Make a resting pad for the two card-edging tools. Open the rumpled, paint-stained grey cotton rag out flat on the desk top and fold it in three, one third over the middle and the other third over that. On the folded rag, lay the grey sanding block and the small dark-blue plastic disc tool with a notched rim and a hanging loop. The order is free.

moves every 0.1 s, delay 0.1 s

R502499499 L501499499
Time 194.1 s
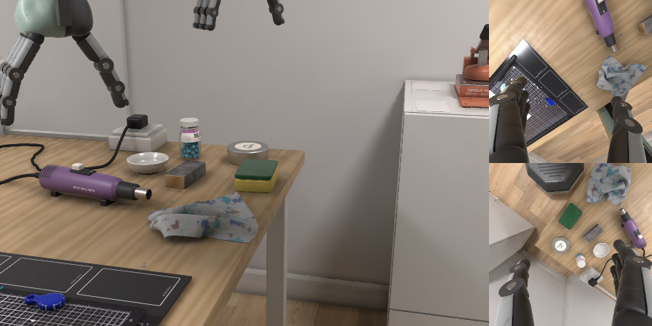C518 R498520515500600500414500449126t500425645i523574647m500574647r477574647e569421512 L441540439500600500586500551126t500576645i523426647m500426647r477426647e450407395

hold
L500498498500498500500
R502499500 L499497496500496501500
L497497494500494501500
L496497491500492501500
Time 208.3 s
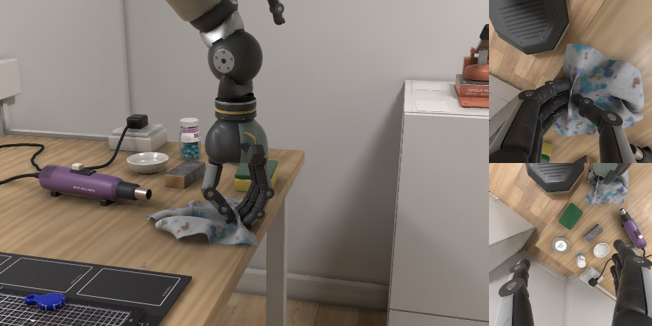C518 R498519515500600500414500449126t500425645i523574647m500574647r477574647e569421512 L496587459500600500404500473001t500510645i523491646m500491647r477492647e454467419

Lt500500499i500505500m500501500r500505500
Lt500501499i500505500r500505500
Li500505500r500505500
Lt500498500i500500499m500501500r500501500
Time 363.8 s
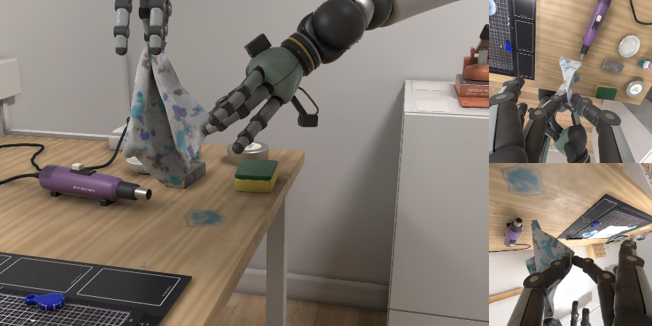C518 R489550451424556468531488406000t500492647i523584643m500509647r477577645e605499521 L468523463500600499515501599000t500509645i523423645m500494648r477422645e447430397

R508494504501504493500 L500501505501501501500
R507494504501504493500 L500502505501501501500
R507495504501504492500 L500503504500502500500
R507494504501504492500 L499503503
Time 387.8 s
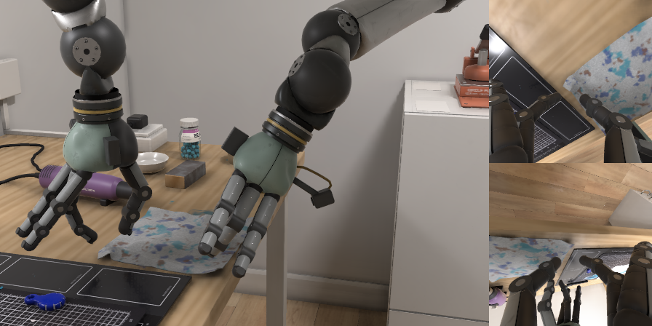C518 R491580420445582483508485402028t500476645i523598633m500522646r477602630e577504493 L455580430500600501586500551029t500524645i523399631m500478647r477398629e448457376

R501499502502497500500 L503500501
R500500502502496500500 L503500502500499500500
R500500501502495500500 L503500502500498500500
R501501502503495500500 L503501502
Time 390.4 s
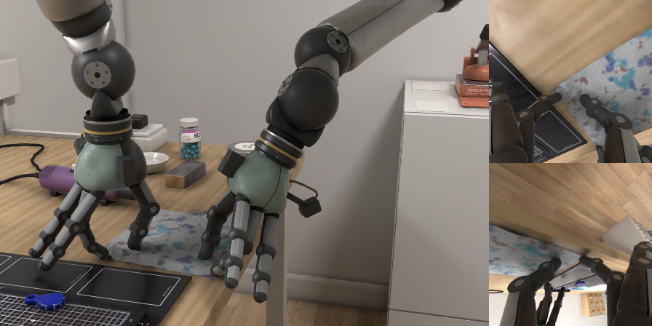C518 R490588422449583480537501407028t500476644i523598633m500522646r477602630e577504492 L457587432500600500581500558028t500524645i523399631m500478647r477398629e447461381

Rm500501500
Rt500501501
Rm500502501 Lt500500499
hold
Rm500502501 L501501499
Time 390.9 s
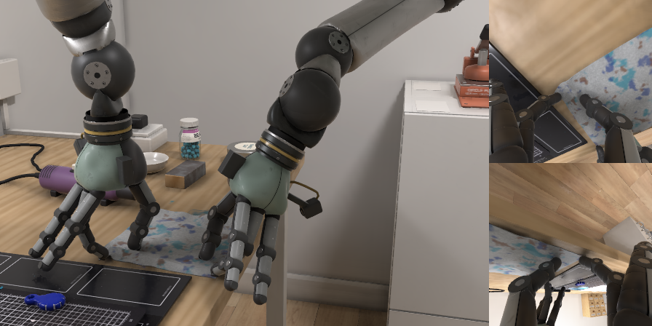C518 R490588422448583482536502407027t500477645i523598633m500521646r477602630e576504492 L457587432500600500581500558028t500524644i523399631m500478646r477398629e447461381

hold
R501502501t500502500m500500501 Li500498498m500501500
R501502502t500505500m500496500 L503501500t500497501m500504501
R500502504 L504501502
R499502505t500505500m500495500 L506501502t500497501m500504501
R499502505t500505500m500495500 L506501503t500496500m500505500
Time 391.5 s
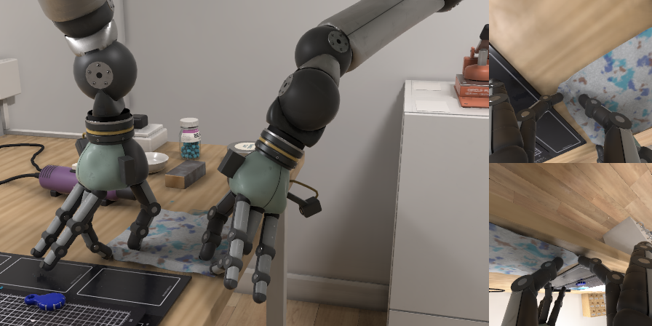C518 R490588423448584481537502407019t500481645i523598633m500518646r477602630e576504492 L458587433500600500581500558021t500520645i523400631m500482647r477398629e447461382

R499502505t500505500m500495500 L506501503t500496500m500505500
R499502506t500504500m500495500 L505501502t500496500m500505500
Rt500504500m500495500 L504501501t500496500m500504500
Rt500504500m500495500 Lt500497501m500504501
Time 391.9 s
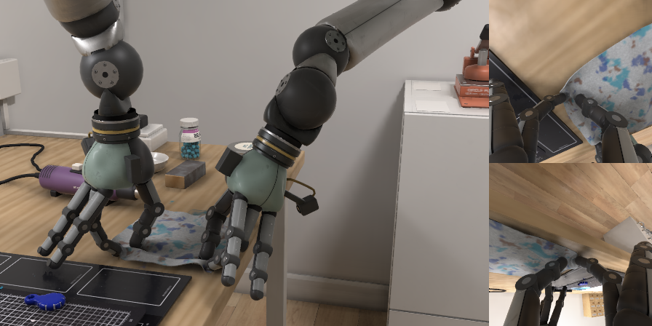C518 R489588425448584481536502407009t500487644i523598633m500514646r477602630e576503493 L459587434500600500581500558010t500515644i523400631m500488646r477398629e447462383

Rm500495500 Lt500497501m500504501
Rt500504500m500495500 Lt500497501m500504501
Rm500495500 Lt500496500m500505500
Rt500504500m500495500 Lt500495500m500505500
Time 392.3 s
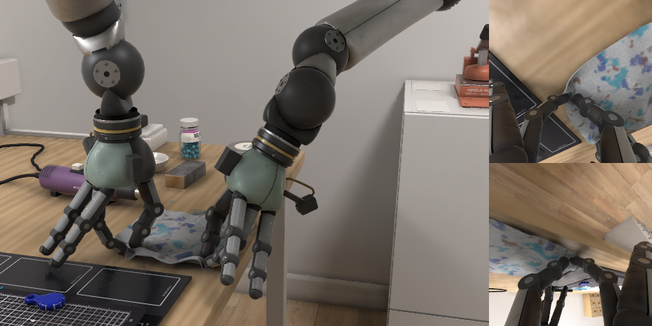C518 R489588425448583482536502407001t500490645i523598633m500509647r477602630e576503493 L459587434500600500582500558001t500512645i523400631m500493647r477398629e447462383

Rt500504500m500495500 Lt500495500m500505500
Rt500505500m500494500 Lt500495500m500505500
Rm500493500 Lt500498499m500503499
Rt500504499m500496499 Lt500490495i500499499m500516492r500501501
Rt500511495i500503497m500485492r500499501 Lt500482491i500502502m500527484r500504504
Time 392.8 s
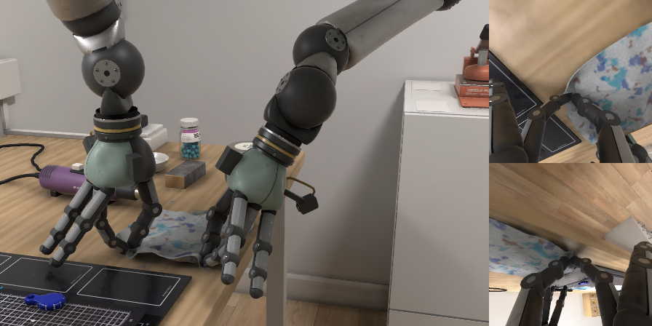C518 R489587425448583482536502407000t500490646i523598633m500506648r477602630e577503493 L459587434500600500582500558000t500510646i523400631m500494647r477398629e447462383

R501502501500501500500t500519490i500500499m500473484r500496503 L500501499500499500500t500476487i500505504m500534477r500508506
R501500501499501499500t500525486i500497502m500464476r500493506 L500499499500498500500i500507505m500533478r500507506
R502498501499502499500i500496503r500494505 L501497500500497501500i500507505r500506505
R502497502498503499500i500497503m500465477r500494505 L502495501500497501500t500480489i500507505m500530480r500507505
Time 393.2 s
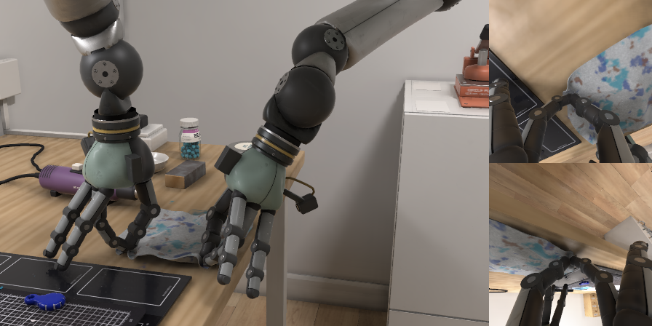C518 R489587425449584482535501406000t500491645i523592638m500505648r477597634e577503493 L459587434500600500580500560000t500507644i523407637m500498646r477405636e447462383

R502495502498503499500t500519491i500498502m500472484r500493505 L502494501500497500500i500507504
R501494502498503499500t500513494i500498501m500481490r500494505 L501494501500497500500i500506504
R501493501498503500500m500481491 L501494501500496500500i500505503r500504502
R502494501498503500500r500497502 L501494502500496500500i500504502r500504502
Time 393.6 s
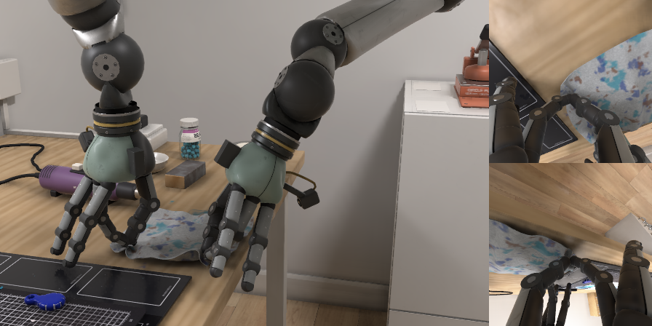C518 R489585426449584481530497405000t500491646i523586642m500506648r477590639e578504494 L459585435500600500577500564000t500507644i523414642m500498646r477412640e447461382

R501494501498503499500m500481490r500499501 L501494502500496501500i500502501m500530480r500505503
R501495501498503499500 L501494502500497501500i500502501r500505503
R502496501498503499500 L501495501500497500500i500502501
R502496501 L501496500m500529480r500502501
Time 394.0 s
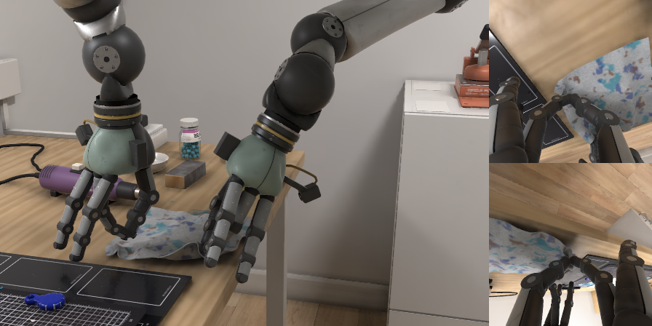C518 R489583427449584481526494404000t500491646i523584643m500506648r477588640e579504495 L459583436500600500573500568000t500507644i523418643m500498646r477418644e447460382

hold
Li500502501
Lr500501500
hold
L502499499500499500500t500481489
R502499500499502500500 L502498499499497500500t500489493i500495497m500518488r500494497
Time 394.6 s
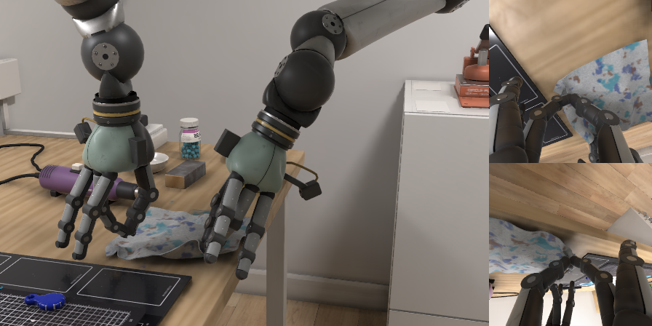C518 R489583427449584481526494404000t500491646i523584643m500506648r477589640e579504495 L459582436500600500573500568000t500507644i523420645m500498646r477420644e447460381

R502498500499503500500 L501496498499496499500t500505499i500484490m500497498r500486492
R502496501499503500500 L501495498499495499500t500515501i500484490m500481501r500484490
R502496501498504500500 L501495497499494499500t500516501i500487491m500480501r500487491
R502496501498505499500 L501495497499493498500t500513501i500490492m500484502r500491493
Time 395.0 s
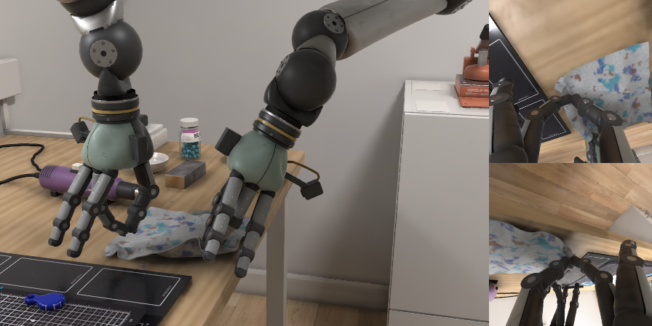C518 R490582428449584482522492403000t500491646i523584643m500506648r477589640e580505495 L459581435501600499568500573008t500514644i523405636m500488646r477406636e447460381

R503495501498505499500 L502495497499492497500r500494494
R503495502498505500500 L502495496499491498500t500504500
R503496503497505500500 L502495495499491498500r500497497
R502496503497506499500 L503496495499491498500r500498498
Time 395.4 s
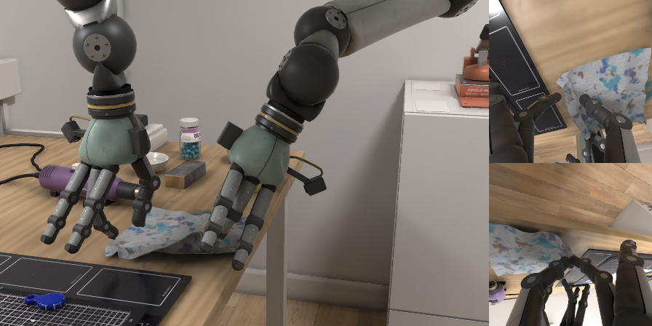C518 R490580428448584483514489402000t500491645i523584643m500506648r477589640e582507496 L459579433505600498558499581029t500524645i523398630m500477647r477401632e447459379

R502495502498506499500 L503497495499490497500
R503496501498506500500 L503498495499490497500
R503496502497506500500 L503499495498491498500
R502496503498506499500 L504499494498492498500r500497498
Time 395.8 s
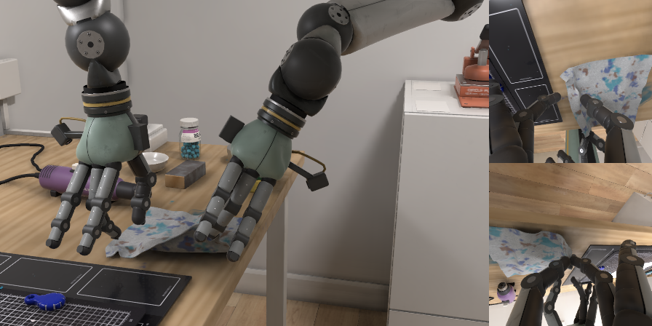C518 R491579429448584484505485401000t500491645i523584643m500506648r477589640e584508496 L460579431509600497546498589030t500525645i523398629m500477647r477402633e448459377

R502496503498506499500 L505499494498492497500
R503497502498506500500 L505499494498492498500r500496496
R503497503498505500500 L504499495499492498500
R502497502498504500500 L504499495499493498500
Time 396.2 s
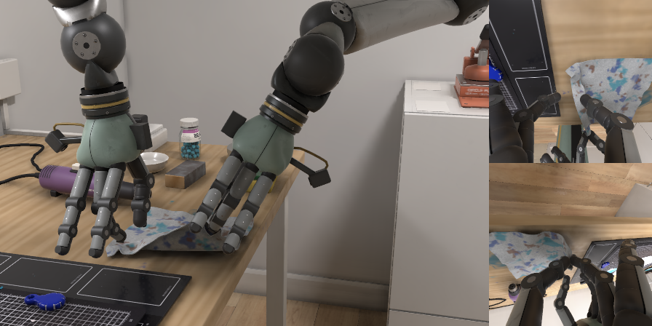C518 R491578431447584486496481402000t500491645i523584643m500506648r477589640e586510496 L462579429513599496535499594030t500525645i523398629m500477647r477399631e448459376

R502498502498504500500 L504499495499494498500
R502498502499504500500 L504499496499495499500
R502498502499503499500 L504499497499495499500
L503499498
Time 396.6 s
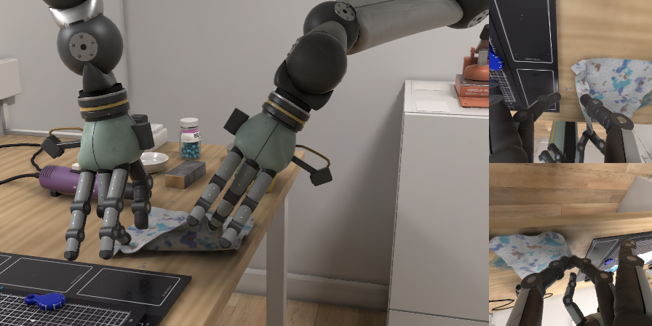C518 R492577432447584487490479403000t500491645i523584643m500506648r477589640e587511496 L463579427516599496526500596030t500525645i523398629m500477647r477398629e448459374

R502499500500501500500
hold
hold
R501500500
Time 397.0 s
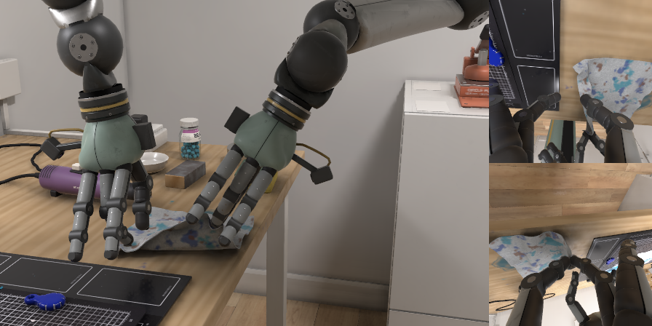C518 R492577432447584488489479403000t500491645i523584643m500506648r477589640e587511496 L464579427517599496525500597030t500525645i523398629m500477647r477398629e448459374

hold
hold
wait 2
L503499501
L504499503
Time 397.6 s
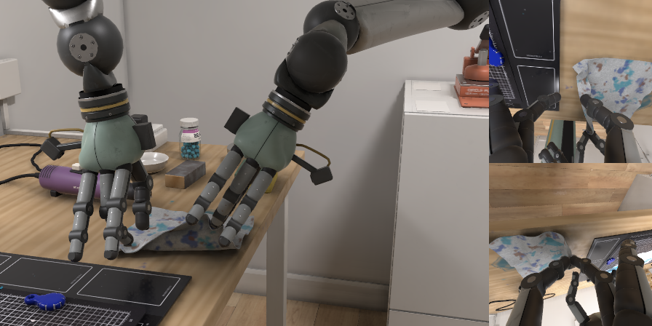C518 R492577432447584488489479403000t500491645i523584643m500506648r477589640e587511496 L464579427517599495525500597030t500525645i523398629m500477647r477398629e448459374

L506499505
L507499505
L507500505
L506501505
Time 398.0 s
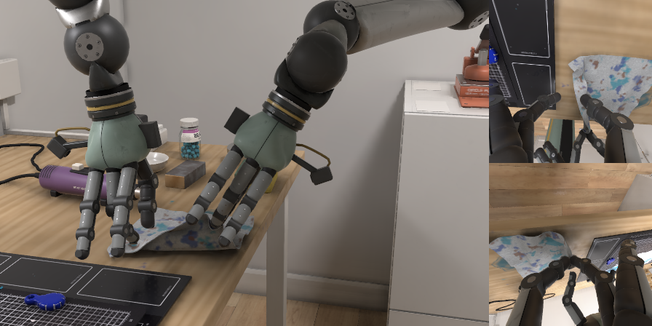C518 R492577432447584488489479403000t500491645i523584643m500506648r477589640e587511496 L466579429517599495525500597030t500525645i523398629m500477647r477398629e448459377

L506501505
L505501504500501500500
L505502503
L505504502
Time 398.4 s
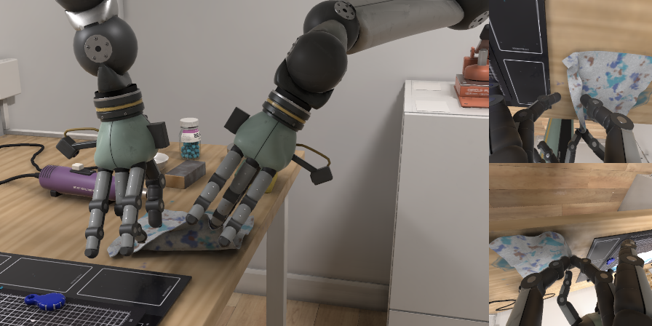C518 R492577432447584488489479403000t500491645i523584643m500506648r477589640e587511496 L468580431517598495526500597030t500525645i523398629m500477647r477398629e447460379

L504506501
L503507501
L502508501
L502507501e499501507
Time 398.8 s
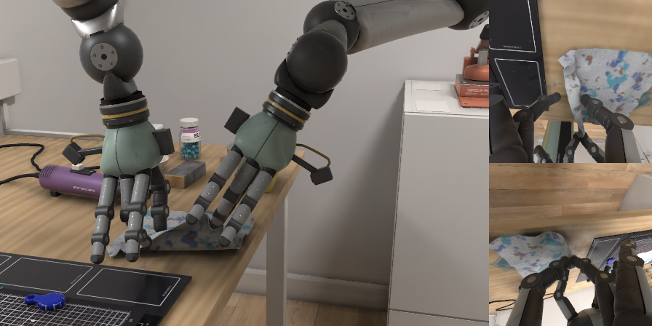C518 R492577432447584488489479403000t500491645i523584643m500506648r477589640e587511496 L469583432517598495526500597030t500525645i523398629m500477647r477398629e447462381

L502506500
L502505500
L501503499
hold
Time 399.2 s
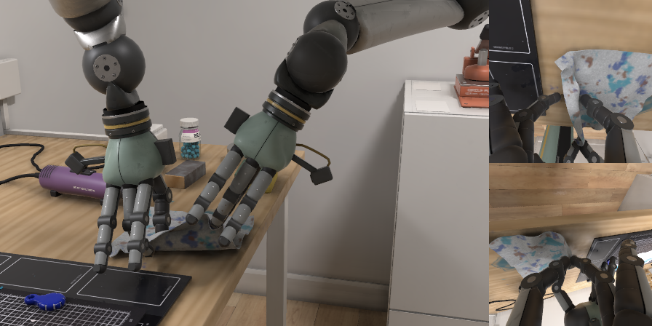C518 R492577432447584488489479403000t500491645i523584643m500506648r477589640e587511496 L469586432517598495526500597030t500525645i523398629m500477647r477398629e447463383

L501499499
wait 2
L501499500m500501500
L501500502t500497500m500504500
L502500504t500493500m500508500
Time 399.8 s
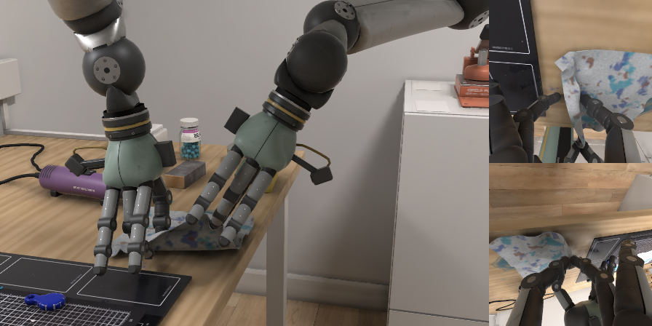C518 R492577432447584488489479403000t500491645i523584643m500506648r477589640e587511496 L469586432517598495526500597029t500525645i523398629m500478647r477398629e447463384

L502500504t500490500m500505500
L501501505t500495500m500506500
L500500505501499501500t500495500m500505500
L499499504t500498499m500505498
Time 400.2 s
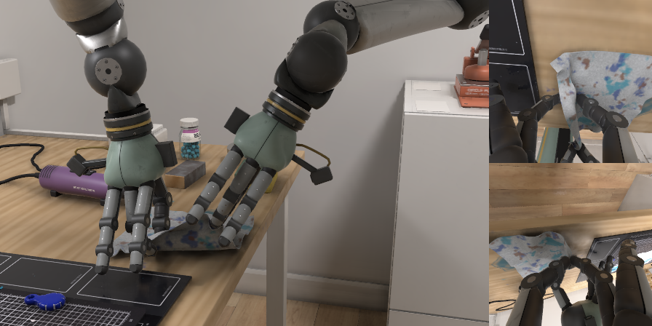C518 R492577432447584488489479403000t500491645i523584643m500506648r477589640e587511496 L469587434517599495526500597015t500517645i523398629m500485647r477398629e447463385

L499499503501500502500t500491497i500502502m500513494r500503503
L499499503t500498500i500500499m500501500r500499500
L498498502500500502500t500497499i500501500m500504499r500501501
L497498502500500502500t500494498i500503503m500509497r500504504
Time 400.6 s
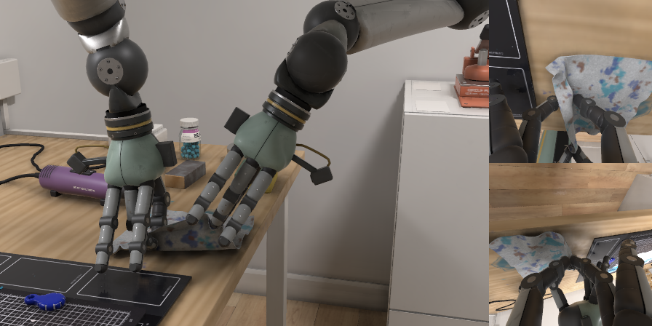C518 R492577432447584488489479403000t500491645i523584643m500506648r477589640e587511496 L468587436514599496525500597003t500512644i523399631m500492645r477397629e447463386

L498499501501500502500t500492497i500505504m500512495r500507506
L498499499t500495498i500506504m500507497r500507506
L499499499500500501500t500497499i500506505m500505498r500507505
Lt500498500i500507504m500502500
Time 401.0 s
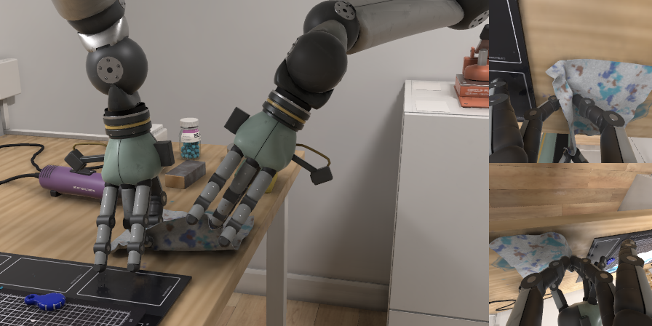C518 R492577432447584488489479403000t500491645i523584643m500506648r477589640e587511496 L467586436512599497525500597000t500511643i523405636m500494644r477404635e447463385

Lt500499500m500501500
Lt500500501i500502501m500499501r500501501
Li500499499r500500499
Li500496497m500499501r500497498
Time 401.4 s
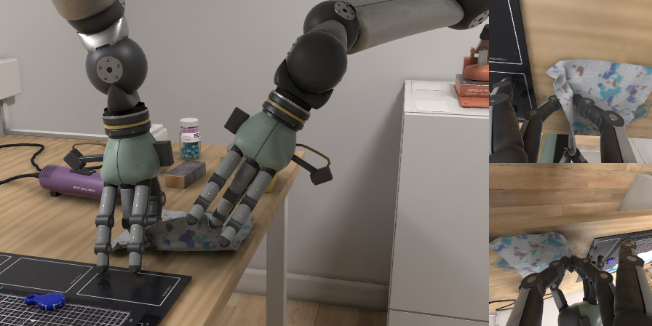C518 R492577432447584488489479403000t500491645i523584643m500506648r477589640e587511496 L466586436512599497525500597000t500512644i523412640m500493645r477409638e447463386

Li500494496m500499501r500494495
Li500493496r500491493
Li500494496
Li500496497r500494495
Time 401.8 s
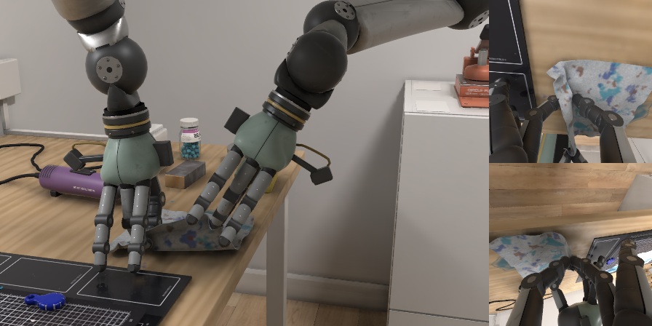C518 R492577432447584488489479403000t500491645i523584643m500506648r477589640e587511496 L466586436512599497525500597002t500511644i523404635m500492646r477405636e447463386

Li500497497r500495496
Li500495496
hold
Li500495496r500498498
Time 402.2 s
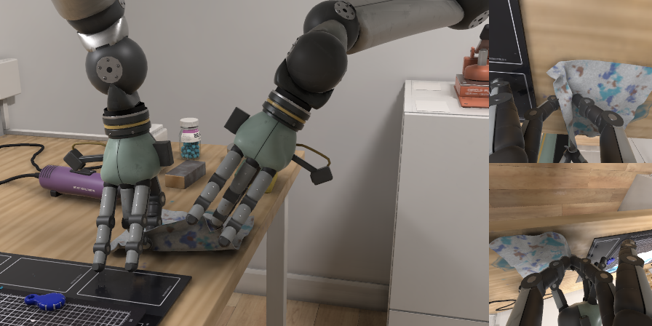C518 R492577432447584488489479403000t500492645i523584643m500506648r477589640e587511496 L466586436512599497525500597002t500511644i523402634m500492646r477400632e447463386

Rt500511495
Rt500512494m500480489 Lt500502501i500497497m500496501r500497497
Rt500514493m500477487 Li500498498
Rt500512495m500483491 Lt500502500i500498498
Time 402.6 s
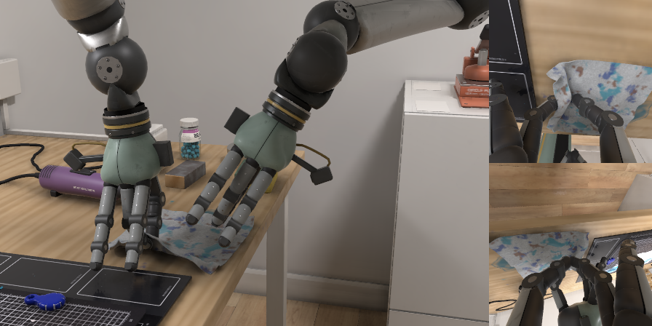C518 R492577432447584488489479403000t500493644i523584643m500503647r477589640e587511496 L466586436512599497525500597004t500512645i523399631m500491646r477401632e447463386

Rt500513494i500506496m500481489r500502499 Li500497497m500498500
Ri500507495m500480488r500503498 Lt500501500
Ri500507495m500481489r500503498
Ri500507495
Rm500480489r500502498
hold
Rm500481489
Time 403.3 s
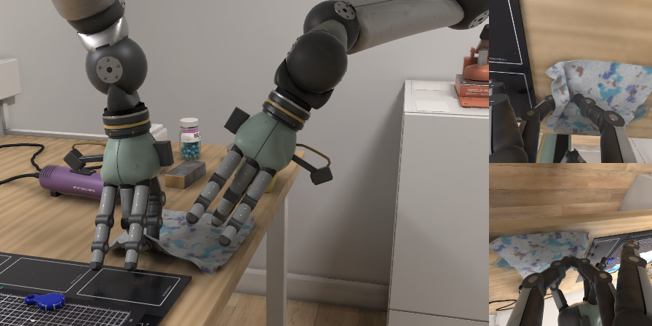C518 R492577432447584488489479403000t500494644i523588641m500504647r477591639e587511496 L466586436512599497525500597008t500514645i523399631m500488647r477400631e447463386

Ri500505496
hold
Rm500480489
hold
hold
Rm500481489
Rr500505496
Rm500480489
hold
hold
Rm500481489
hold
Rm500480489
hold
hold
Rm500481489
hold
Rm500480489
hold
hold
Rm500481489
hold
Rm500480489
hold
hold
Rm500481489
hold
Rm500480489
hold
hold
hold
Rm500481489
hold
Rm500480489
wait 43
L500499499
L499499499500500501500
L499499499501501502500
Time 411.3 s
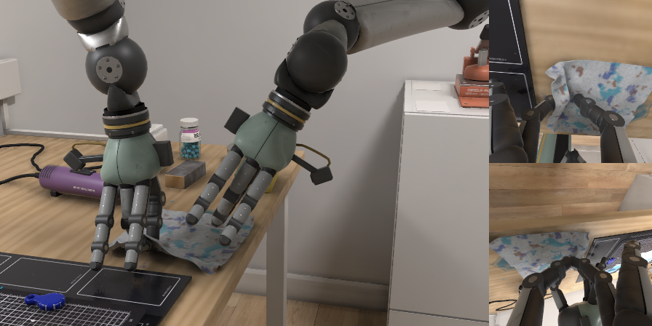C518 R492577432447584488489479403000t500494644i523588640m500504647r477588640e587511496 L466586436512599497525500597008t500514645i523399631m500488647r477400631e447463385

L498498499
L498498499501501502500
L497499499
L497499499500501502500
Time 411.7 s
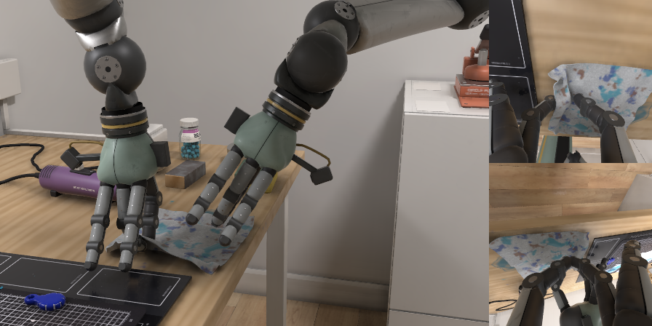C518 R492577432447584488489479403000t500494644i523588640m500504647r477588640e587511496 L465586436509600498527499596008t500514645i523399631m500488647r477400631e447463384

L497499499500501502500
L498499499501501502500
L498499498501501502500
L498498499
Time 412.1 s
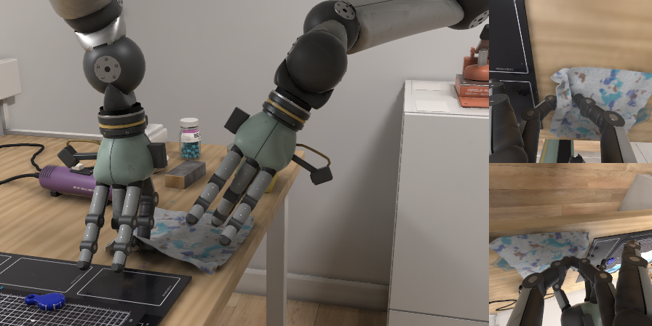C518 R492577432447584488489479403000t500494644i523588640m500504647r477588640e587511496 L463586435507600499528500596008t500514645i523399631m500488647r477400631e447463383

L498498499500500501500
L499499500500500501500
hold
hold
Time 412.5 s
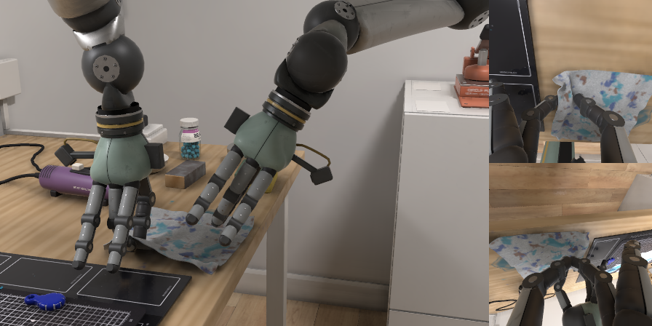C518 R492577432447584488489479403000t500494644i523588640m500504647r477588640e587511496 L462586435505600499528500596008t500514645i523399631m500488647r477400631e447462383

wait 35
Lt500496500i500498498m500504500r500497498
Lt500495500m500505500
Lt500495500m500505500
Lt500495500m500506500
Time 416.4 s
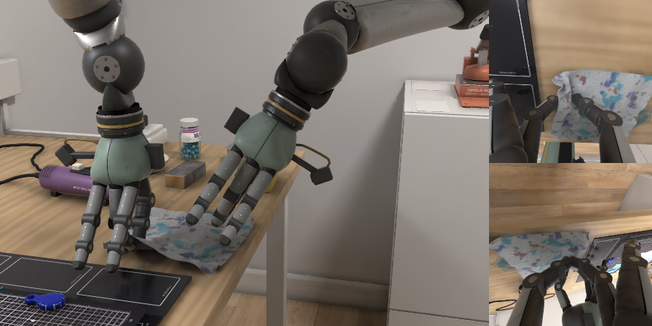C518 R492577432447584488489479403000t500494644i523588640m500504647r477588640e587511496 L462586435505600499528500596000t500510645i523400632m500492647r477398630e447463383

Lt500495500m500506500
Lt500494499m500507499
Lt500496499m500505498
Lt500488494i500499499m500518491r500503502
Lt500480490i500502501m500529483r500506505
Lt500475485i500505504m500536476r500506505
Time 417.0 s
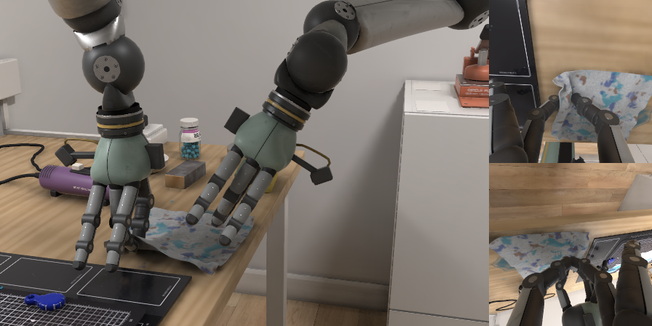C518 R492577432447584488489479403000t500494644i523588640m500504647r477588640e587511496 L462586435505600499528500596000t500509646i523401632m500493648r477399631e447463383

Li500506504r500506505
Lt500475486i500504503r500506505
Li500502502r500507505
Lr500507504
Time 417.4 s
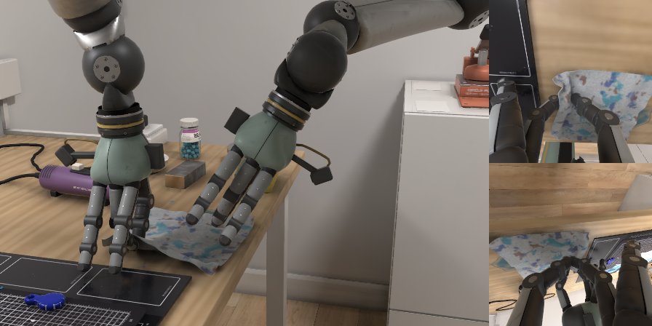C518 R492577432447584488489479403000t500494644i523588640m500504647r477588640e587511496 L462586435505600499528500596000t500509646i523410640m500493648r477406636e447463383

Lr500507504
Li500501500r500507504
Li500502501r500507504
Li500504502r500507504
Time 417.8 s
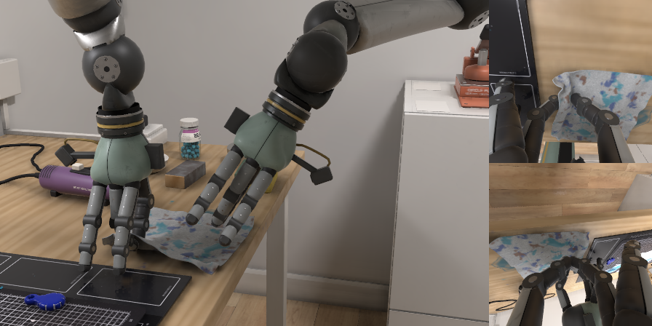C518 R492577432447584488489479403000t500494644i523588640m500504647r477588640e587511496 L462586435505600499528500596000t500509646i523412640m500493648r477415642e447463383

R501499499t500510495i500504497m500483490r500504497 L501498499i500505503
R500499498t500500498i500511492m500496495r500511492 L501497499501500500500i500505503r500503501
R500499497t500487500i500509493m500512499r500510493 L501496500i500504502
R500499497501500501500t500485500i500513489m500519500r500513489 L501495501501499499500r500501500
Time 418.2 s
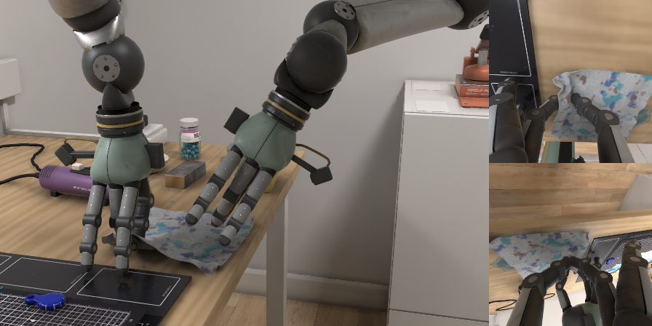C518 R492577432447584488489479403000t500493644i523593637m500505646r477593637e587511495 L462586435505600499528499596000t500509646i523417643m500493648r477421645e447462382

R500500497t500484501r500508493 L501494501
R499499497i500509492m500510501 L502494501501499499500i500502501
R499499496501500500500 L502494501501499499500i500502501
R498499495i500504496 L502493501501499498500i500502501
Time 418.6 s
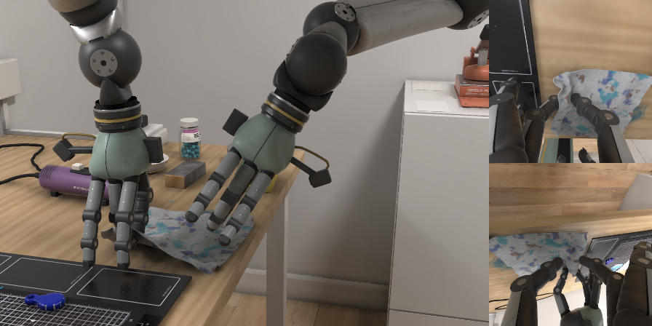C518 R491577430447584488489480403027t500477645i523600632m500522646r477602629e586511494 L462584436507600501527497596000t500509646i523419644m500493648r477422645e447461381

R498500495501501501500i500504497 L502493501501499498500
R499500496501501501500 L502493502502499499500i500501500
R499499495i500502498 L501493502501499499500i500501500
R499499495501500501500 L501494502499500499500i500502500
